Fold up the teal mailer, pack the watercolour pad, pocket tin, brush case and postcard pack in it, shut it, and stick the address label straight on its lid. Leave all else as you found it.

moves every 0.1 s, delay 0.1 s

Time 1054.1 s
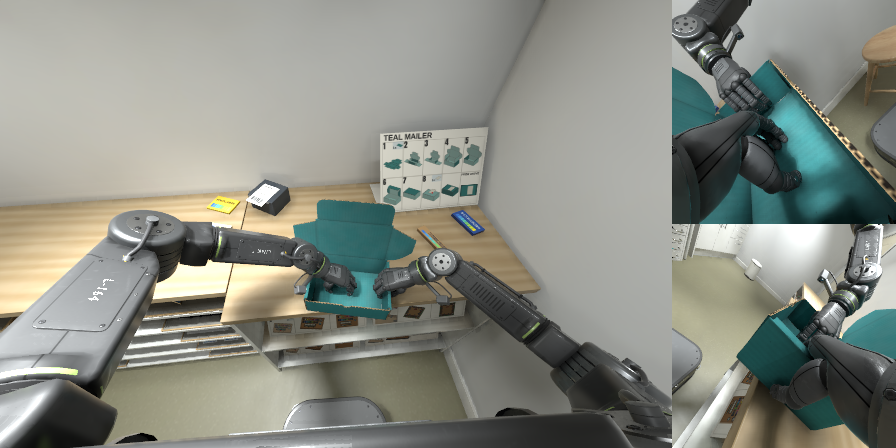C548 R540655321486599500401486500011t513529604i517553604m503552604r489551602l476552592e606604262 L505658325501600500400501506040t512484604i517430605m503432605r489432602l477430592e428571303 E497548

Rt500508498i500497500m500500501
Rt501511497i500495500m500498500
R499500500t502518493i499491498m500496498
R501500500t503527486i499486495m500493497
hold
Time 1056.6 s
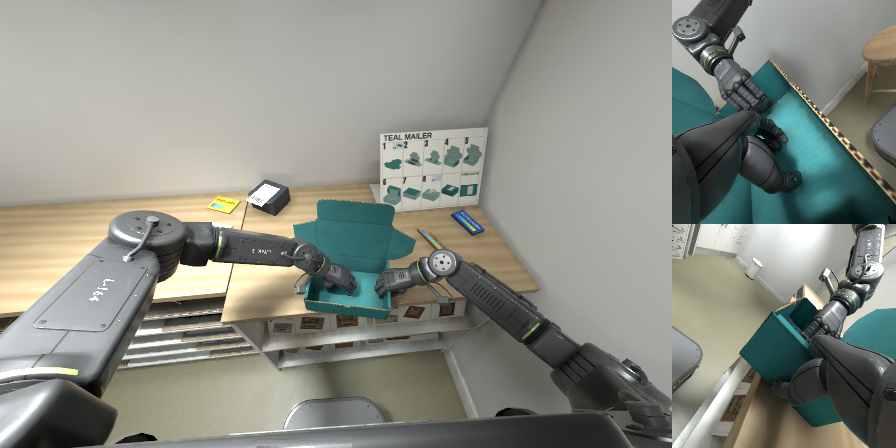C548 R541657322485599501401485500005t513534603i517551605m503551605r489550602l477550592e606604262 L505658325501600500400501506040t512484604i517430605m503432605r489432602l477430592e428571303 E497548

Rt500509497i500493498
Rt500508497m500498499
Ri500494498r500499500
Rt500507497m500499499
Rm500499500
Rt500508497
R500507500t500510497i499493498m500498500
R500508500t500512496i499492497m500498499r500498499
hold
Rt501512496i500494498l500499500
hold
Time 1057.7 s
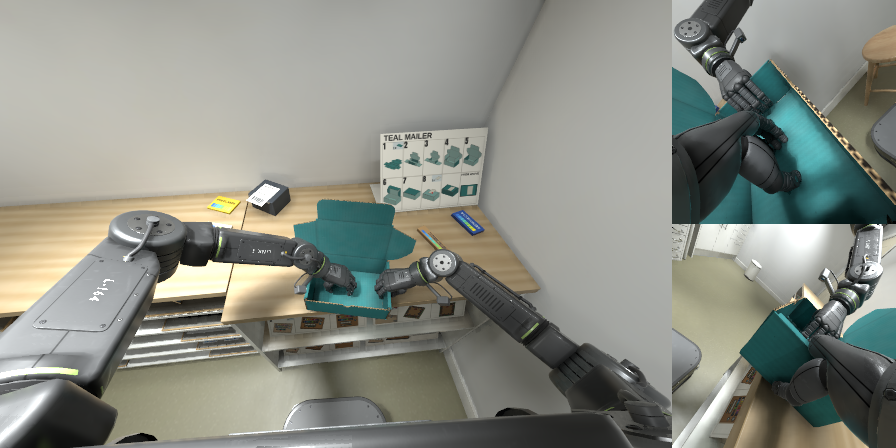C548 R541657322485599501401485500005t514534603i517552604m503551605r490549602l477549592e606605262 L506658326501600500400501506040t512484604i517429605m503432605r489432602l477430592e428571303 E497548

Rt501510496i500495498r501499500
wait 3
Rt500505498i500497499m500499499r500499500
Rt500500501i500500501m500500501r499500500
Rt500499500i500501500m500501500r500501500l500501500
Rt500499500i500502500m500502500r500502500l500502500
Rt500498499i500502499m500503499r500503500l500503500
Rt500498500i500503500m500503500r500504500l500503500
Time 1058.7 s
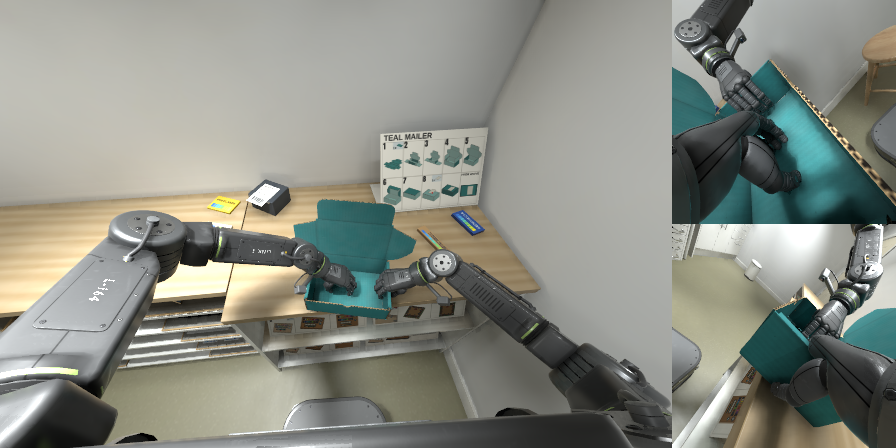C548 R541657322484599501401484500009t513531603i517554604m503552604r490551602l477551592e606605262 L506658326501600500400501506040t512483604i517429605m503432605r489432602l477430592e428571303 E497548

Rt500488501i500510501m500508501r500508500l500512500
Rt499488501i500510501r500508500l500510500
Rr500507500l500509500
Rl500508499
Rt500498500i500499500m500501500l500503500
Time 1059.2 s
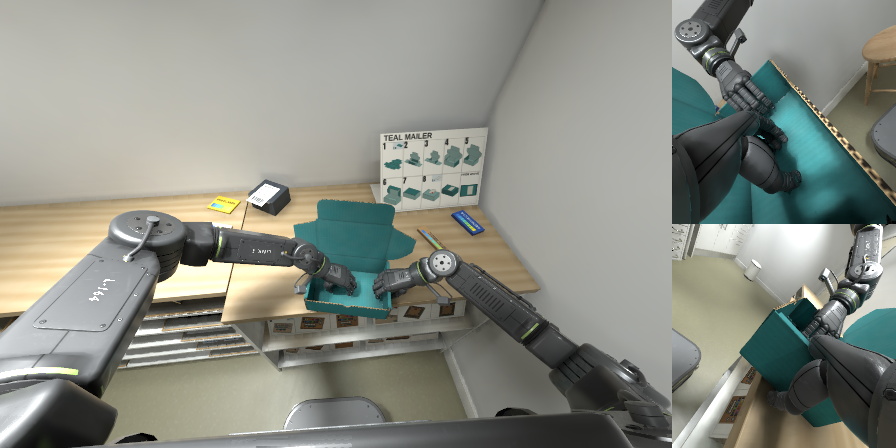C548 R541657322484599501401484500030t513519604i518564605m503560605r489561602l477563592e606605262 L506658326501600500400501506040t512483604i517429605m503432605r489432602l477430592e428571303 E497548

Ri500497500l500500499
Rt500499500l500498500
Rl500498500
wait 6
L497506499
R499506500 L497504499
L496500499
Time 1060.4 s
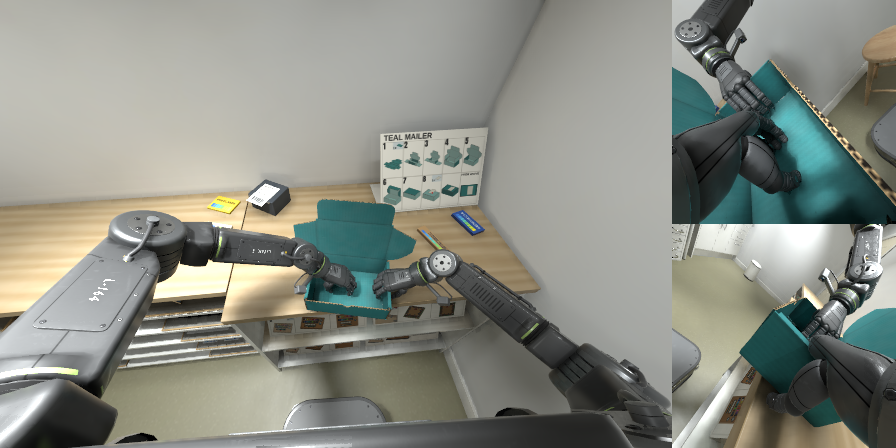C548 R541657322484599501401484500030t513518604i518561605m503561605r489561602l477563592e606605262 L505657326501600500400501506040t512483604i517429605m503432605r489432602l477430592e428571303 E497548

R499505499 L496494499
R500504499 L495480499500499499500
R500503499 L494466499500498497500
R500502499 L493455498500497495500t500501500
R500501499 L491451498499497494500t500501500
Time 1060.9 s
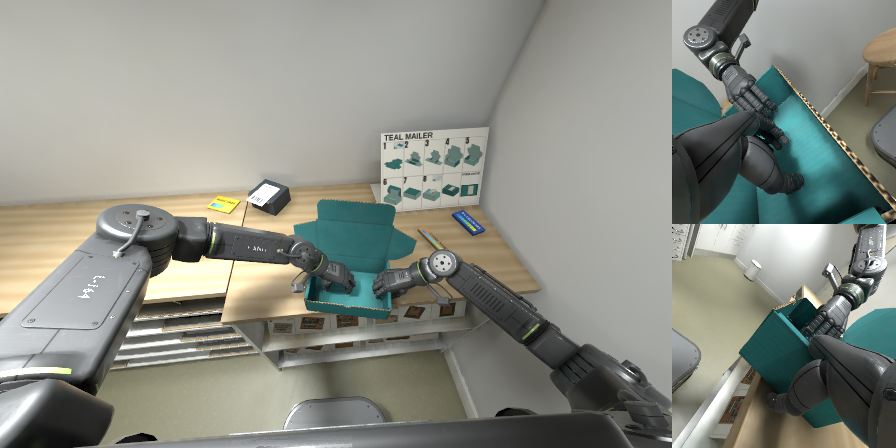C548 R541657321484599500401484500030t513518604i518561605m503561605r489561602l477563592e606604261 L504649325503600500400503504043t513488604i517432605m503433605r489432602l477430592e423564302 E497548

L487452498499495493500
R499499499 L481458497500493493500
R499496499500500501500 L469467496500490491500
R499491499500500502500 L459476494500487490500
R499487499500500504500 L450482494501486489500
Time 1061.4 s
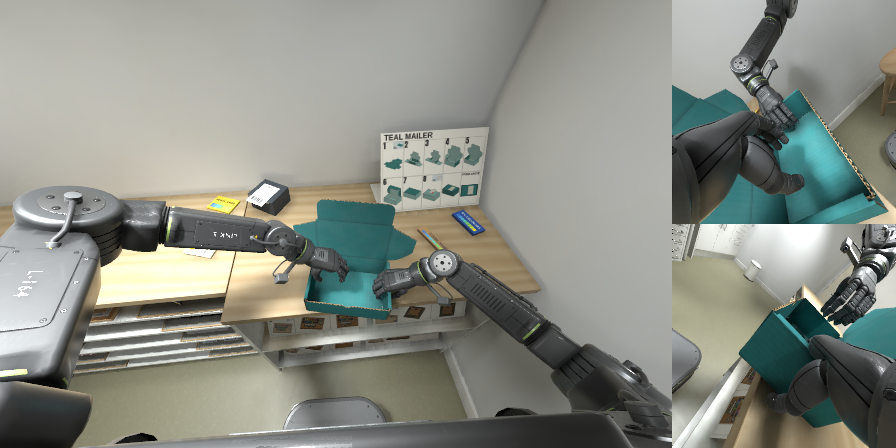C549 R540656321484599500401484500030t513518604i518561605m503561605r489561602l477563592e607604260 L497634324512599501401512495044t512489604i517432605m503433605r489432602l477430592e408555295 E497548

R498484499500500504500 L448485494501485490500
R499486499500500504500 L453488495501487491500
R499489500500500504500 L463491496500489493500
R500493500 L477495497
hold
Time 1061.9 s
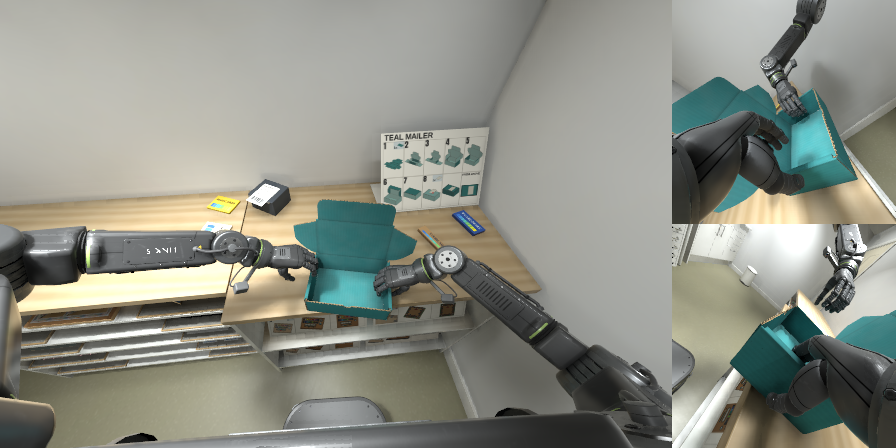C548 R540651321478598500402478500030t513518604i518561605m503561605r489561602l477563592e608603260 L479628322524597506406525478044t512489604i517432605m503433605r489432602l477430592e391557280 E497548

hold
hold
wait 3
R501500498
hold
hold
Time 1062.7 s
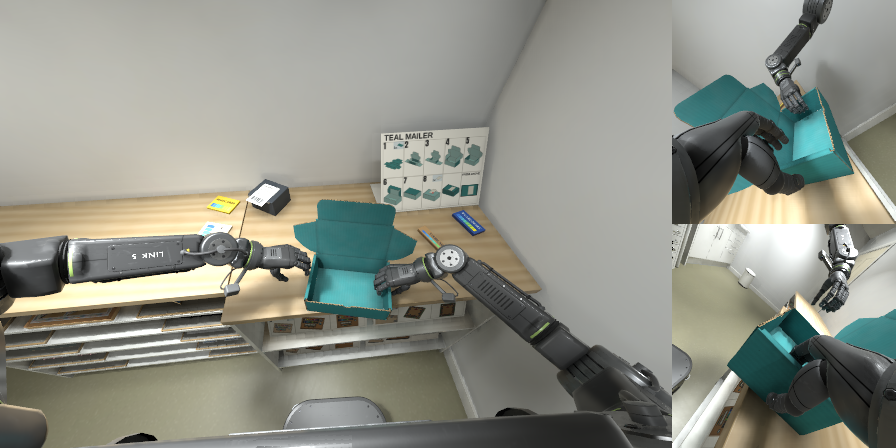C548 R540650321478597500403478500030t513518604i518561605m503561605r489561602l477563592e608603260 L477628322525597506406526476044t512489604i517432605m503433605r489432602l477430592e390558278 E497548

hold
Rt500502500i500498500m500497500r500497500l500497500
Rt500504500i500495500m500495500r500495500l500495500
Rm500495500r500495500l500495500
Rt500503500i500495500m500495500r500495500l500495500
Rt500503500i500495500m500495500r500495500l500495500
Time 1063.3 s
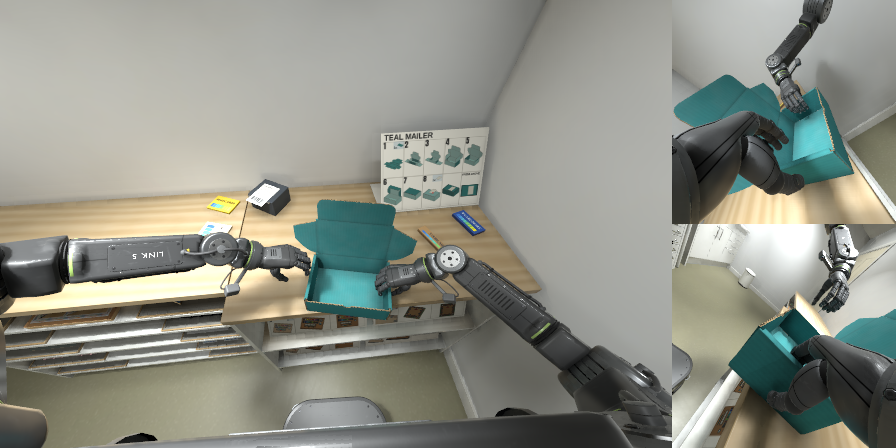C548 R540650321478597500403478500022t513522604i517556605m503556605r489556602l477558592e608603260 L477628322525597506406526476044t512489604i517432605m503433605r489432602l477430592e390558278 E497548

Rt500503500i500495500m500495500r500495500l500495500
Rt500503500i500495500m500494500r500495500l500495500
Rt500503500i500495500m500494500r500495500l500495500
Rt500503500i500495500m500494500r500495500l500495500
Rt500504501i500495500m500494500r500495500l500495500
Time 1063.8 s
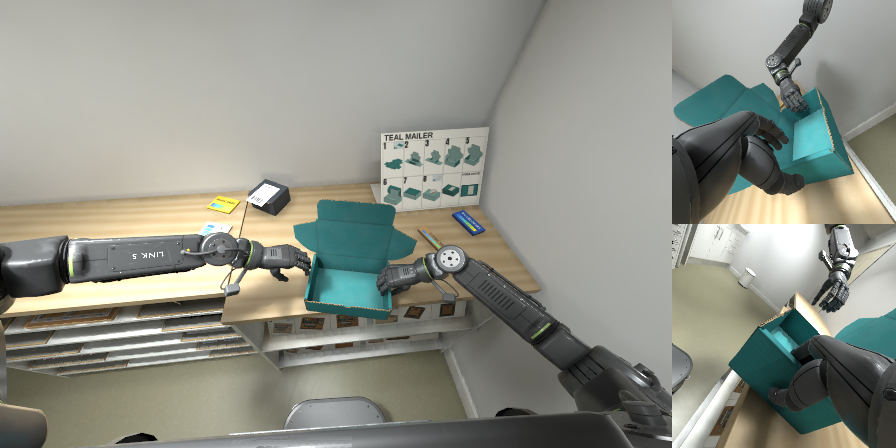C548 R540650321478597500403478500011t513525604i517550605m503548606r489549602l477551592e608603260 L478628322525597506406526476044t512489604i517432605m503433605r489432602l477430592e390558278 E497548

Ri500494500m500494500r500494500l500495500
Rt500501500i500498500m500499499r500494500l500494500
Rt500507497i500497498m500498498l500495500
Rt501513495i500495497m501497497r500497499
Rt501516494i500494497r501497499l501499500
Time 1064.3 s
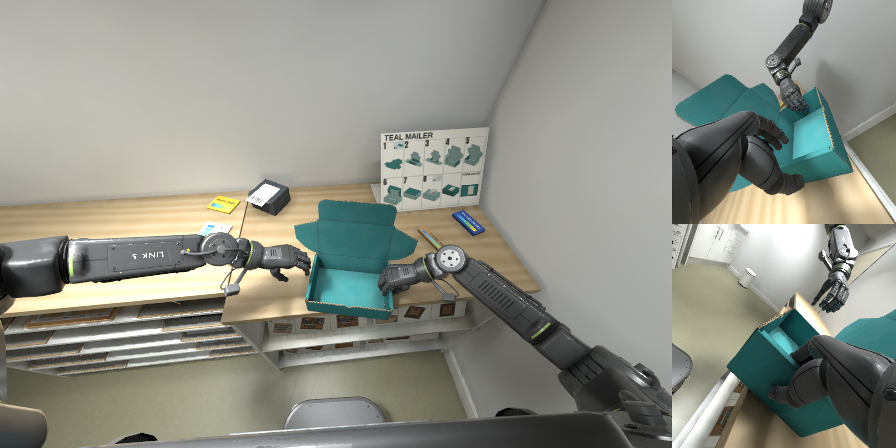C548 R540650321478597500403478500006t513527604i518546605m503545605r489543603l476543592e608603260 L478628322525597506406526476044t512489604i517432605m503433605r489432602l477430592e390558278 E497548

Rl501499500
Rt501515495i499492497m500496498r501497499
hold
Rl500498499
hold
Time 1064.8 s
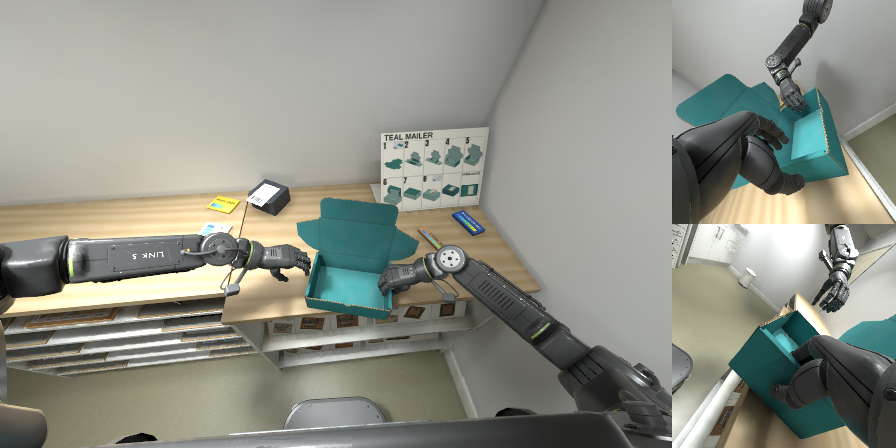C548 R540650321478597500403478500005t513528604i518546605m504545605r490543603l477543592e608603260 L478628322525597506406526476044t512489604i517432605m503433605r489432602l477430592e390558278 E497548

hold
R498499502 L491499499
R496499506 L481499499500499501500
R493499511 L466499498500498502500
R490499515 L454499497500498502500
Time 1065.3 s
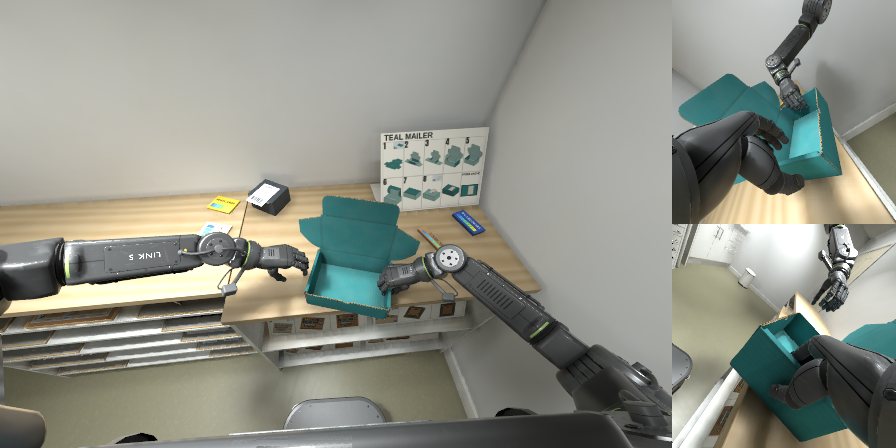C548 R539650323477597500403477500005t514528604i518546605m503544605r490542603l476542591e607604261 L472628322524597506406525476044t512489604i517432605m503433605r489432602l477430592e388558275 E497548

R489499518 L446498496499498503500
R489499519 L444497496499498503500
R490498519 L443497497499498503500
R490498518 L443497497499498503500
R490498518t499514495m500497499 L443497498499498503500
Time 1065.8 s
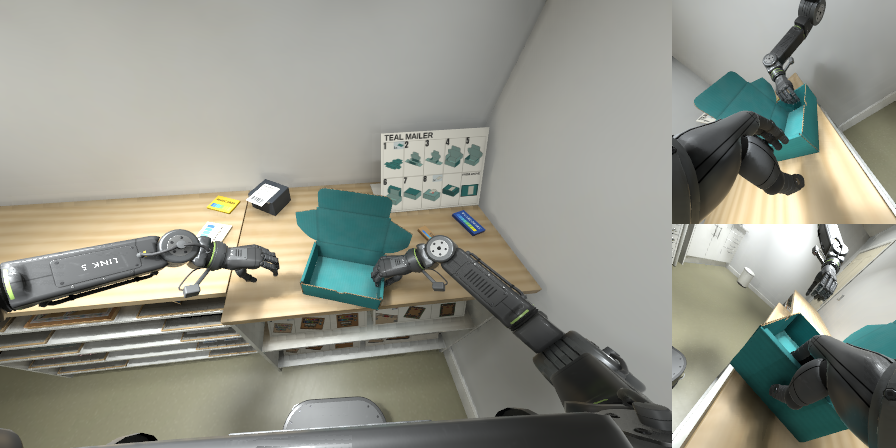C548 R535650330478597500403478500005t514528604i518547605m503544605r490542603l477542591e601605268 L450627321520598506406521473044t512489604i517432605m503433605r489432602l477430592e380558260 E497548

R490499519 L442499498499498503500
R490500519 L443499498499498503500
R490500519500501500500 L443499498499498503500
R489499519 L444498497499497503500
R490499518 L445498496498497504500
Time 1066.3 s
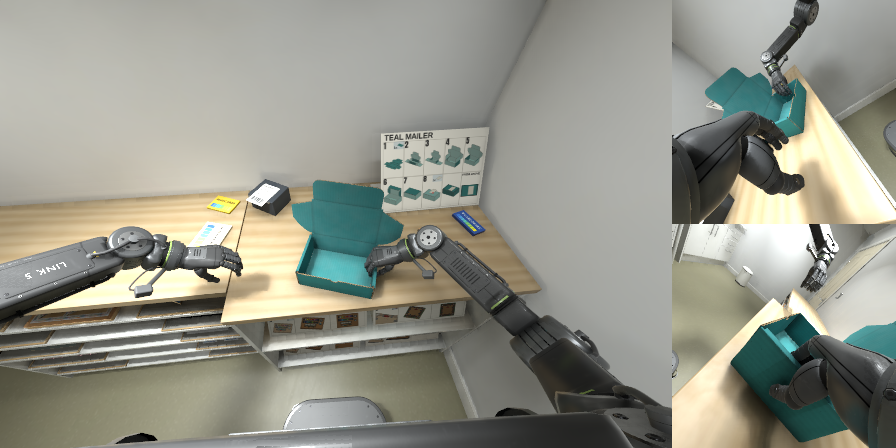C548 R531650338478597499403478500005t514528604i518547605m503544605r490542603l477542591e595606275 L429627321517598505406518470044t512489604i517432605m503433605r489432602l477430592e377557250 E497548

R490499518501501500500 L445498496
R490498519 L444498496499498504500
R490499518 L443499496499498504500
R489498518 L443499497499498504500
R490499518t498514495r500497498l501500500 L443499497499498503500
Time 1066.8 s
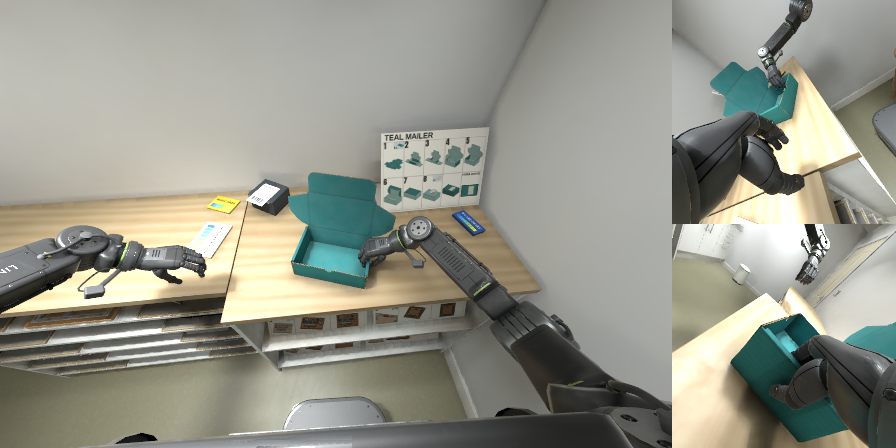C548 R527650346478597500403478501005t514528604i518547605m503544605r490542603l477542591e589605281 L404626319512599504407513466044t512489604i517432605m503433605r489432602l477430592e376556245 E497548

R490499518 L443499497499498503500
R492499516 L451498497499498503500
R494499512 L462498497
R496498507 L478498498
L490499498500499502500
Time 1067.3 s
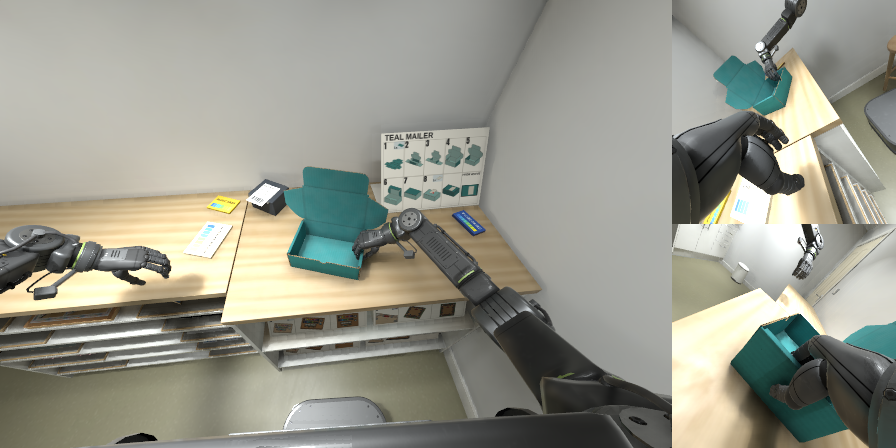C549 R523650352478597500403478501005t513528604i517547605m503544605r489542602l477542592e583604286 L385626318509600503407510464044t512489604i517432605m503433605r489432602l477430592e376556245 E497548

hold
R501499500 L500499499
hold
hold
hold
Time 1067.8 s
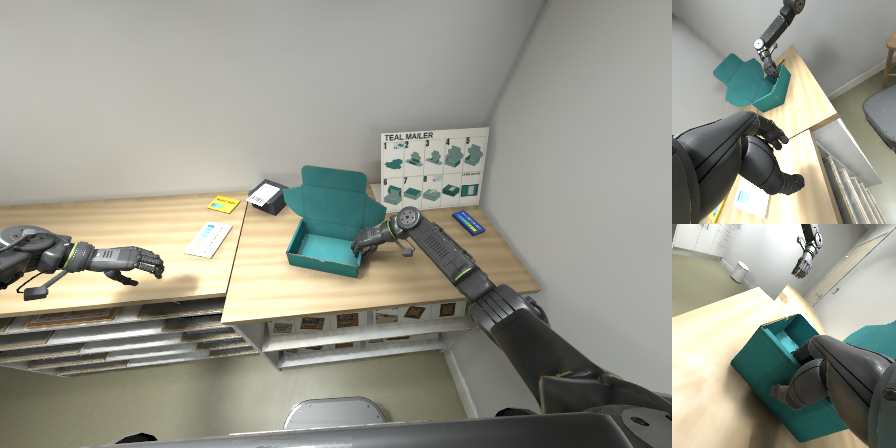C548 R523650353478597500403478501005t513528604i517547605m503544605r489542602l477542592e583604287 L384626318508600503407509463044t512489604i517432605m503433605r489432602l477430592e376556245 E497548

hold
R502499499 L503499499
hold
hold
R502499499
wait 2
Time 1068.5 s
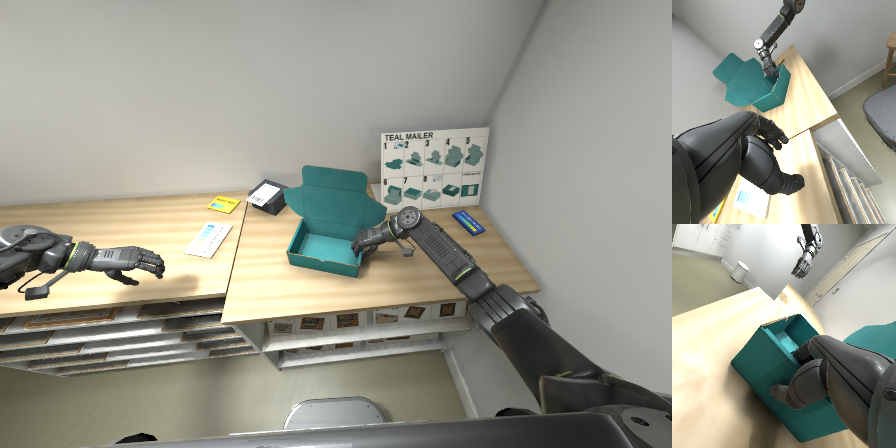C548 R523650353478597500403478501006t513528604i518547606m503545606r489542602l477542592e583604287 L385626318508600503407509463044t512489604i517432605m503433605r489432602l477430592e376556245 E497548

hold
Rt499507498i500496499m500499500r501499499
Rt500499500i500499500m500499500r500499500
Ri500501500m500501500r500501500l500501500
Rt500499500i500502500m500502500r500502500l500502500
Rt500499500i500503500m500503500r500503500l500503500
R501499499t500498500i500503500m500503500r500503500l500504500
Rt499492500i500509500m500510500r500511500l499511500
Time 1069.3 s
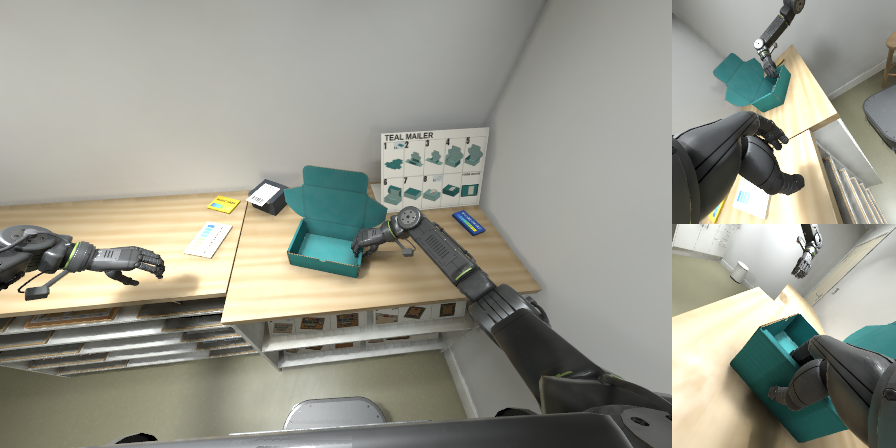C548 R523650353478597500403478501011t513525604i518550606m503547606r489545602l477545591e583604287 L385626318508600503407509463044t512489604i517432605m503433605r489432602l477430592e376556245 E497548

Rt499487500i500514500m500512499r500516500l498518501
Ri500514500m500516500r500519500l499517501
R501499499t500494500l500512500
Rl501508499
hold
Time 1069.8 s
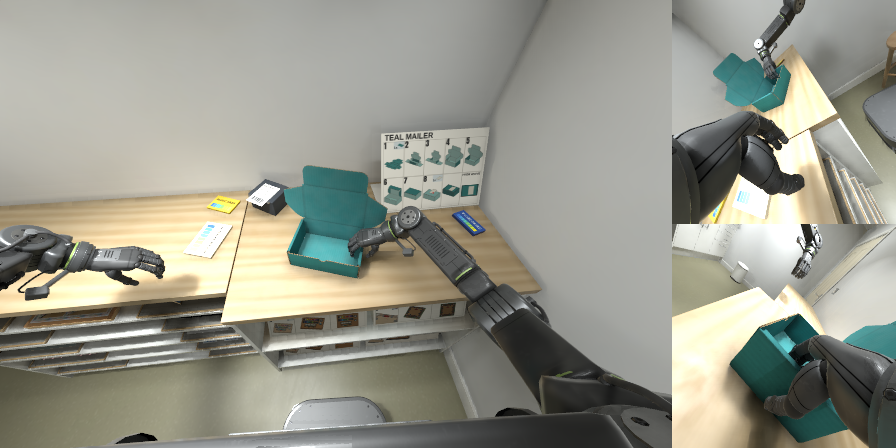C548 R523650353478597500403478501039t513513604i518565606m503565605r489565602l476566592e583604287 L385626318508600503407509463044t512489604i517432605m503433605r489432602l477430592e376556245 E497548

hold
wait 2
R500499499
R501495499
R502490498
R504482498e509493502
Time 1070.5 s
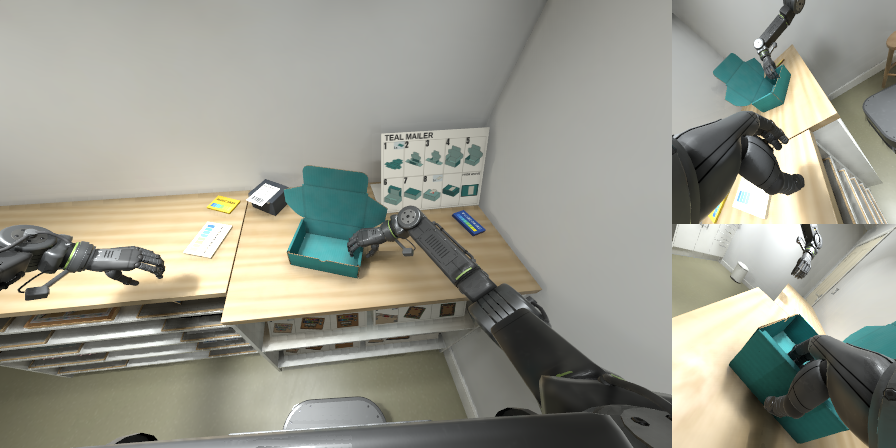C548 R523648353478597500403478501039t513513604i518566606m503565606r489566602l477568592e583604287 L385626318508600503407509463044t512489604i517432605m503433605r489432602l477430592e376556245 E497548

R505472497
R507464497e520483505
R507460496
R510462494500503500500
R514469489500508500500
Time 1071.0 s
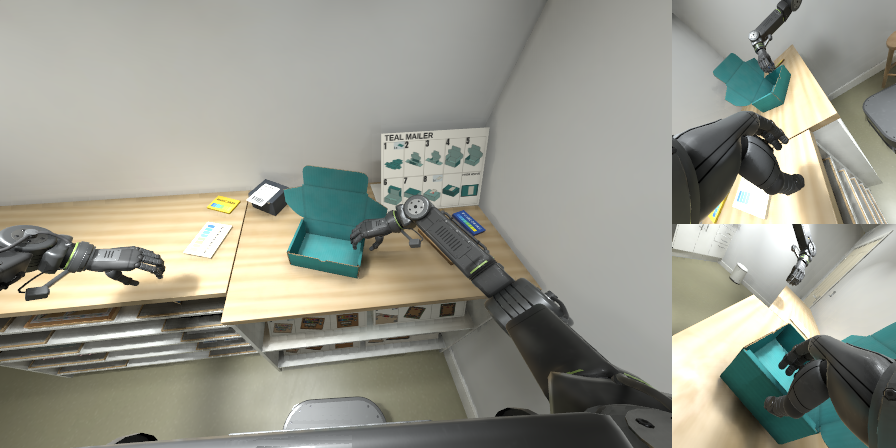C549 R526634352478598501402478503039t513513604i518566606m503565606r489566602l477568592e591599287 L385626318508600503407509463044t512489604i517432605m503433605r489432602l477430592e376556245 E497548

R518478486500513501500
R521485483500516501500
R523489482500519501500
R524490480500520501500
R525491480500520501500
